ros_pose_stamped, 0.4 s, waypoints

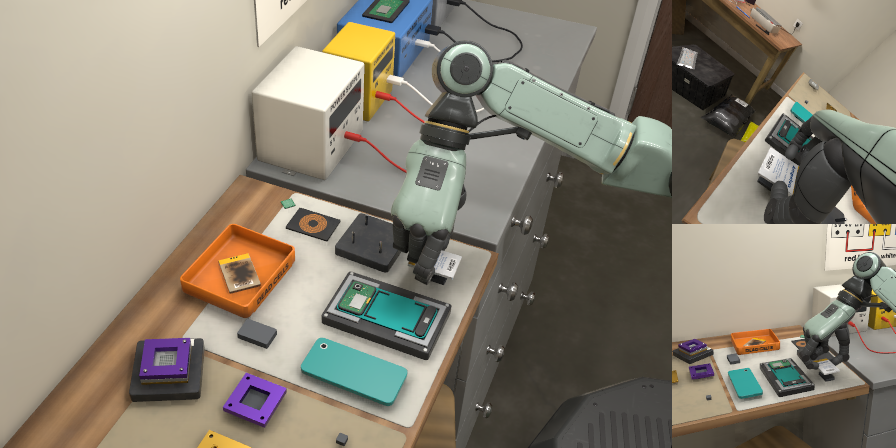R 512 85 30, 0 0 -100, 21 98 0, 23, tips 22 27 129, 23 84 131, 8 55 75, -13 52 68. Base. Camera 495 897 835, 13 -73 -68, -98 -18 0
pose: {position: {x: 0.5117, y: 0.0850, z: 0.0296}, orientation: {x: 0.107, y: 0.994, z: -0.002, w: 0.002}}
gripper: {position: 0.0230}
thumb: {thumb_x: 0.0224, thumb_y: 0.0270, thumb_z: 0.1295}
index: {index_x: 0.0226, index_y: 0.0838, index_z: 0.1309}
middle: {middle_x: 0.0082, middle_y: 0.0545, middle_z: 0.0753}
ring: {ring_x: -0.0135, ring_y: 0.0520, ring_z: 0.0677}
base: {forward: 0.0000, left: 0.0000, turn_left: 0.000}

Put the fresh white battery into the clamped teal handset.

pose: {position: {x: 0.5386, y: 0.1430, z: 0.0312}, orientation: {x: 0.126, y: 0.992, z: -0.002, w: -0.009}}
gripper: {position: 0.0075}
thumb: {thumb_x: 0.0234, thumb_y: 0.0410, thumb_z: 0.1245}
index: {index_x: 0.0248, index_y: 0.0698, index_z: 0.1256}
middle: {middle_x: 0.0082, middle_y: 0.0545, middle_z: 0.0752}
ring: {ring_x: -0.0135, ring_y: 0.0521, ring_z: 0.0677}
base: {forward: 0.0001, left: 0.0000, turn_left: 0.000}
